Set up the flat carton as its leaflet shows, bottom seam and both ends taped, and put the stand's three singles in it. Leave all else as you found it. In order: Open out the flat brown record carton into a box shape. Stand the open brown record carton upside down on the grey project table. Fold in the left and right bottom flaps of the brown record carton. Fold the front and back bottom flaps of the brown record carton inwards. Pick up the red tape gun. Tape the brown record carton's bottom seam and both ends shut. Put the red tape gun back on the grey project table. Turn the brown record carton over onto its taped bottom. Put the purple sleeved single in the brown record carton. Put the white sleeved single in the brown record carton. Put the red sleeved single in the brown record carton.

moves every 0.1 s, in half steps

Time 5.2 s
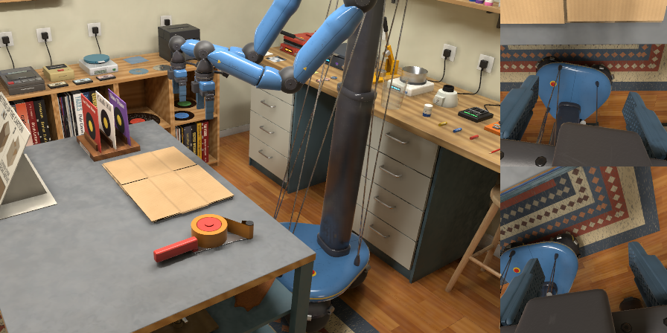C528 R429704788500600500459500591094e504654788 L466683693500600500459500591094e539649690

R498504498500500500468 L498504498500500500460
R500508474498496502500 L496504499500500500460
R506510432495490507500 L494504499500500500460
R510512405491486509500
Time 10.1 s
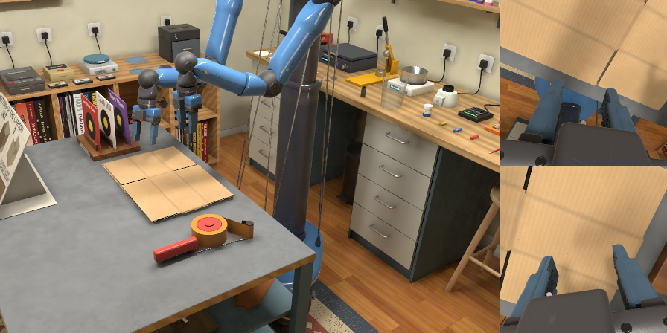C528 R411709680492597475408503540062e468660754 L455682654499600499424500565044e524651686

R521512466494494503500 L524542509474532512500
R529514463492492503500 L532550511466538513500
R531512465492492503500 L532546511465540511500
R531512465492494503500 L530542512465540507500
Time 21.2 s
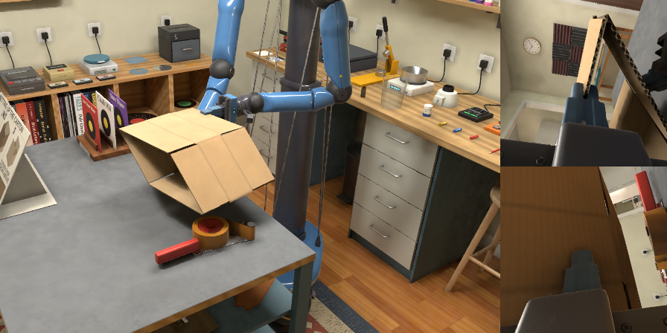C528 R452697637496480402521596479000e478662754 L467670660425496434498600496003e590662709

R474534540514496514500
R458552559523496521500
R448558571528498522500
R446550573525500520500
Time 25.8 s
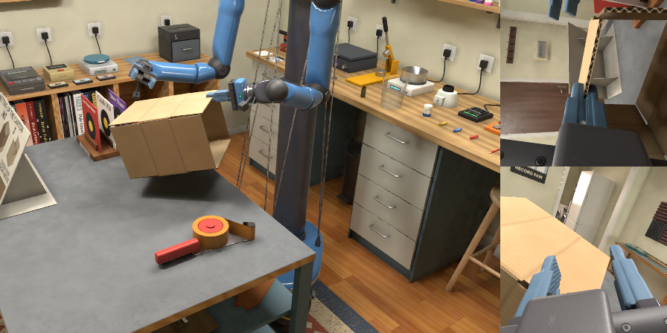C528 R414647678524486404418445488056e472663769 L473650653404519522518598490003e568665705

R477476506488490552500 L501482494498528510500
R475478506486490553500 L501480494500528510500
R475480506486490555500 L501478492501526510500
R473486506486490555500 L501476492506522511500
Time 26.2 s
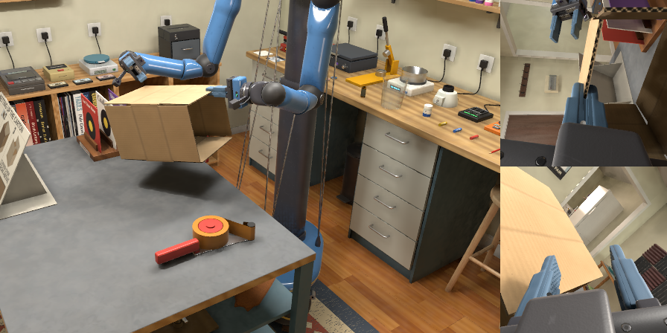C528 R409640679537488408448415490056e460660764 L473644651411513543508599487003e562664693

R470492504486488553500 L499474492510518511500
R470494504484488553500 L497470494511516508500
R471496506482488553500 L493468493515512508500
R475500506485488545500 L493474495515510508500
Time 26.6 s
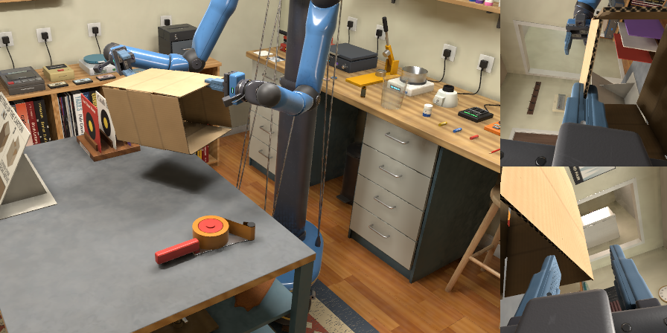C528 R402636680548495413487401499056e447654760 L472636649416503554501600496003e557661684

R486504502493494523500 L498490498
hold
L502508500
R502508502500500500500
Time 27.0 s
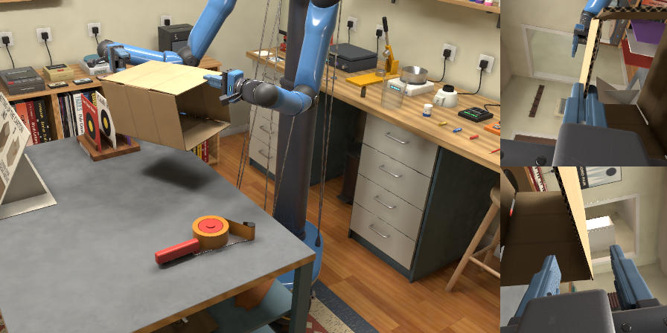C528 R400636680551497414497400502056e444652759 L472634649417500556500600499003e556661682

hold
R507510491
R521512464
R532512447498498498500
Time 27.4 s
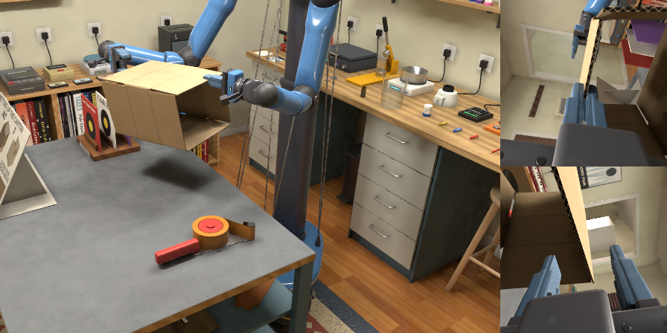C528 R402636677551497414497400502056e445653758 L472634649417500556500600499003e556661682

R534512444
R531510451
R526508460
R520508471
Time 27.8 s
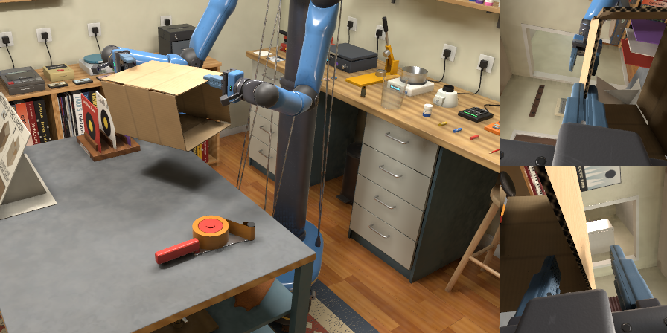C528 R409636666552496415497400503056e447653754 L472634649417500556500600499003e556661682

R508508487
hold
hold
hold
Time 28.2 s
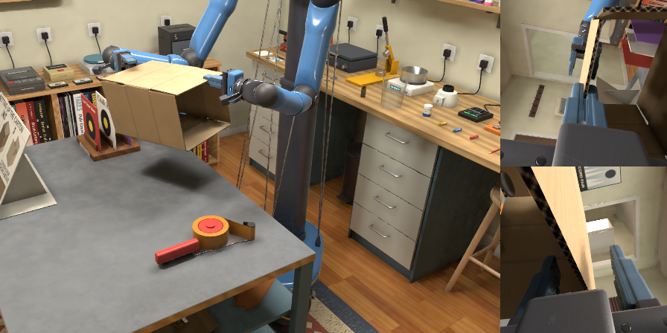C528 R410636664552496415497400503056e448653754 L472634649417500556500600499003e556661682

R502510500500500500460
R502510500500500500460
R502510502500500500460
R500508502
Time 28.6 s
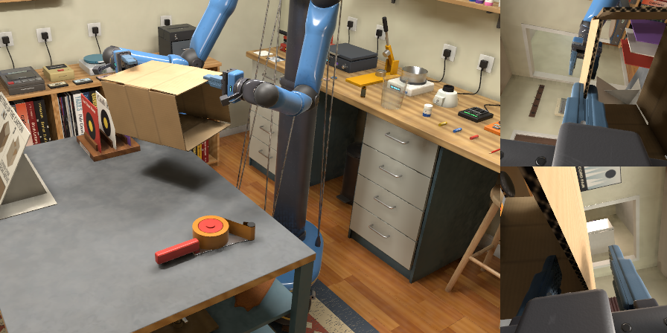C528 R410636664552496415497400503046e448653754 L472634649417500556500600499003e556661682

R500508502500500500460
R500510500500500500461
R500510500
hold
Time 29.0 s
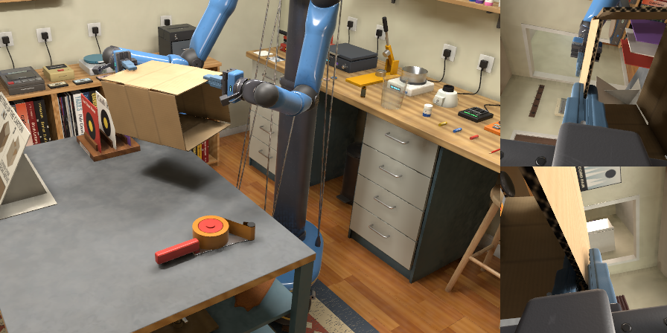C528 R410636664552496415497400503008e448653754 L472634649417500556500600499003e556661682

hold
hold
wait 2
L500508502500500500540
L500508502500500500540
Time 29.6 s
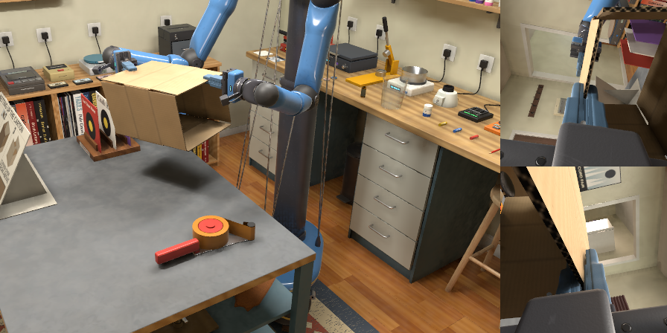C528 R410636664552496415496400503007e448653754 L472634649417501556500600499003e556661682

L500508500500500502540
L500508500502500502540
L500510502502500500535
hold
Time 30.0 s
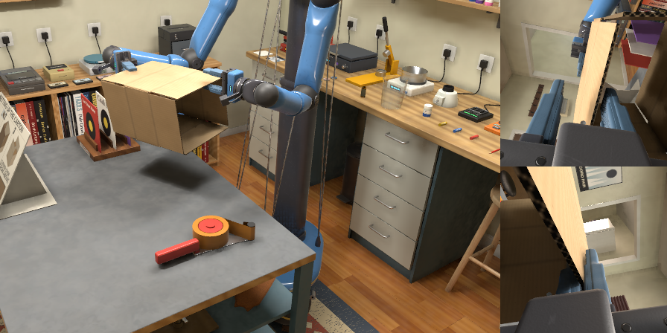C528 R410636664552497415497400502007e448653754 L472634649417500556500600500043e556661683

hold
L502510500
hold
hold
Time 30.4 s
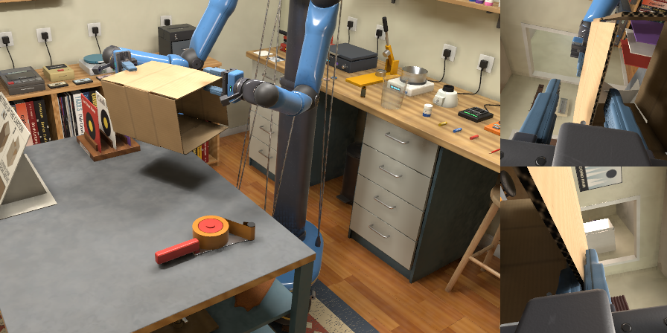C528 R410636664552497415497400502007e448653754 L472634649417500556500600500050e556661683

L506508497
L517508489
L535508477
L561508460
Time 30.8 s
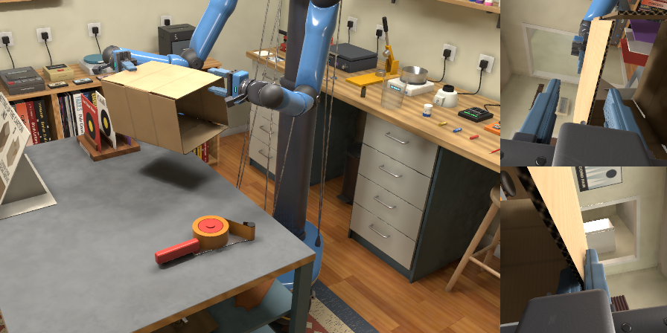C528 R410636664552497415497400502007e448653754 L477633645417500556500600500050e557661681

R504508499502504502500 L570510455504496497500
R514510498509512507500 L548516470517488489500
R520512497518520513500 L523520488532478481500
R522512501523524517500 L506524501537472478500
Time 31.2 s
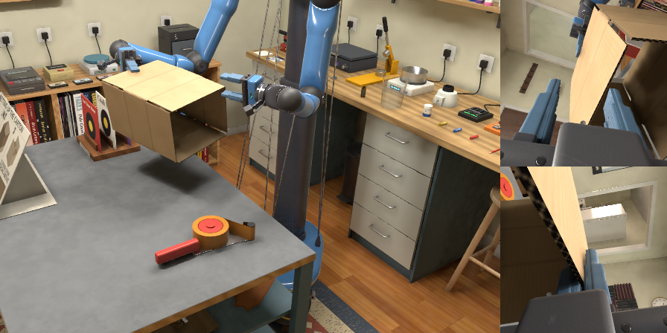C528 R412637663541510410505400492007e452656756 L486635639411500546509598517050e561662683

R523510503523526517500 L501524508539470476500
R523510503523526517500 L499526508541468476500
R522512501523526519500 L499526504541468476500
R522512499523526519500 L499528504541470476500
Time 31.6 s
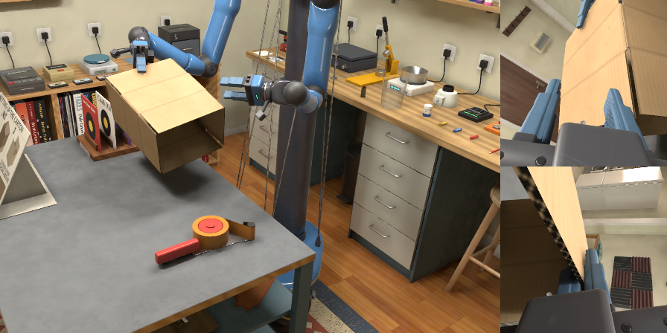C528 R417638664519532407516406471007e462659758 L486639641403507524519585549050e566664696

R520510499523526519500 L501528504541470476500
R520510501523526517500 L503530504541468474500
R521512503523526517500 L503530506541468474500
R521510505523526519500 L503528508541468476500
